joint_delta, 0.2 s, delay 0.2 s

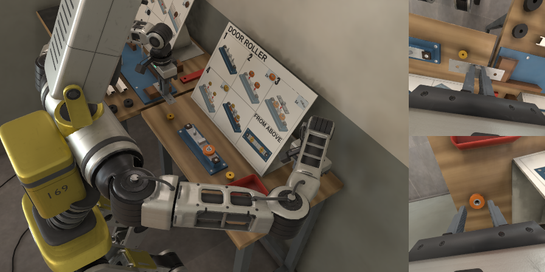R joints 82 40 -89 74 -94 84 -145, 536 -258 47, -1 0 -100, 3 100 0, 47. L joints 74 62 -74 121 84 -96 56, 372 244 97, 0 0 -100, 4 100 0, 11. Torso joints 345. Base. Camera -83 -646 970, 38 55 -74, 83 -56 1

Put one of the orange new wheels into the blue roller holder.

R491498498496495489499500 L500500500500500500500489
